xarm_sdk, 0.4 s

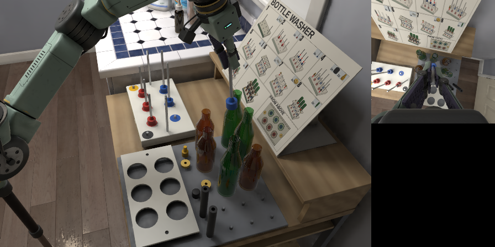R 794 -19 1195, 39 3 -92, 19 -98 4, 6. Base. Camera 526 -566 1582, 20 68 -70, 96 -27 1
arm.set_servo_cartesian([793.6, -18.8, 1194.8, 177.3, -23.0, 12.0])
arm.set_gripper_position(46)
base.move(0.0, 0.0, 0.0)

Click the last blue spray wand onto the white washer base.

arm.set_servo_cartesian([752.6, 87.4, 1153.5, 178.7, -19.1, 10.4])
arm.set_gripper_position(0)
base.move(0.1, 0.0, 0.0)
